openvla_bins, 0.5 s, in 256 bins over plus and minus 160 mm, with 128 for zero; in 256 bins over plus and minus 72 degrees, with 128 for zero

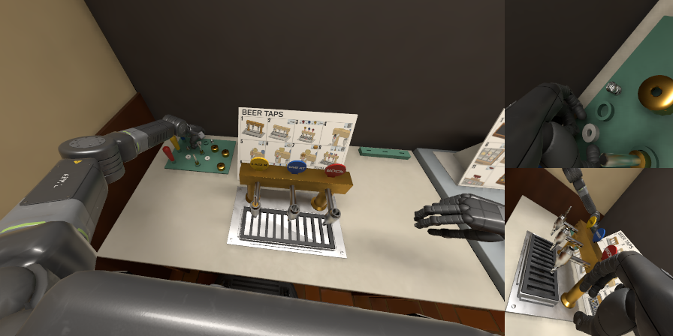R 414 138 395, -36 41 84, -82 -57 -7, 26, tips 15 26 124, 24 67 126, 7 68 126, -10 40 66, -21 39 60. L -274 -126 863, -11 57 82, -32 76 -57, 22, tips 16 -21 106, 17 -73 107, 6 -44 74, -10 -40 66, -21 -39 59. Base. Head 7 52. Camera 622, 0 -60 -80

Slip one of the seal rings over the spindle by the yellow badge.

128 128 128 128 128 128 70 128 128 128 128 128 128 128 128 128 128 128 128 128 128 128 128 132 133 128 128 128 57 128 128 128 128 128 128 128 128 128 128 128 128 128 128 128 128 128 128 128 128
